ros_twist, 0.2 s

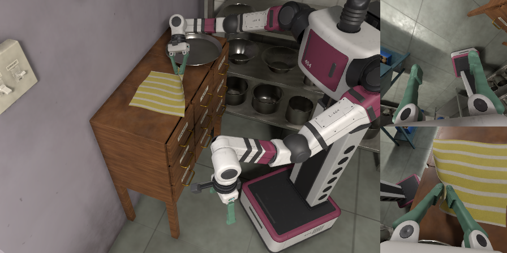R 456 -429 960, 26 64 -72, 73 -62 -28, 2. L 562 212 935, 0 0 -100, 0 -100 0, 100. Camera 813 621 1818, -24 -63 -74, -92 38 -3

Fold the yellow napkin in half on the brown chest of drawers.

right_twist: {linear: {x: 0.010, y: -0.020, z: 0.011}, angular: {x: 0.12, y: -0.13, z: -0.04}}
right_gripper: {position: 0.005}
left_twist: {linear: {x: 0.000, y: 0.000, z: 0.000}, angular: {x: 0.00, y: 0.00, z: 0.00}}
left_gripper: {position: 0.100}
